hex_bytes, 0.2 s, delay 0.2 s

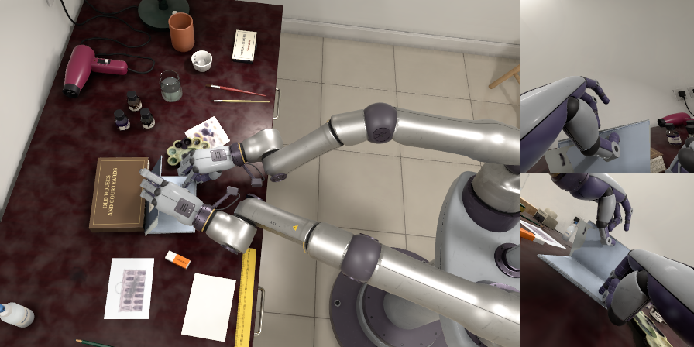R -130 1105 526, -62 77 -16, -74 -64 -19, 0, tips 23 49 88, 22 52 137, 6 36 98, -11 31 89. L -201 982 471, -68 44 58, 58 82 6, 34, tips 17 -13 126, 26 -89 127, 6 -36 99, -11 -31 88. Camera 1121, 6 89 45, 100 -7 0

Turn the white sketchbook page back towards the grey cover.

8167DC7D8800800800FFF800800800800800800800800800800800800801800800800800800ADD800800800800800800800800800800800800
